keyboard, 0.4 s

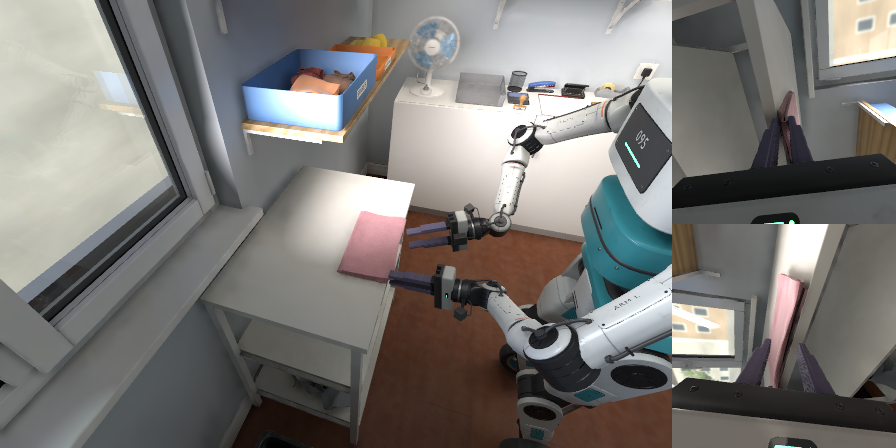R 222 737 757, -97 25 6, 25 97 -1, 46. L 148 752 612, -90 18 40, -16 -98 7, 16. Base. Camera 1545, -2 66 75, 100 2 0

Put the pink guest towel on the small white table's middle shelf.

L> r3 x8
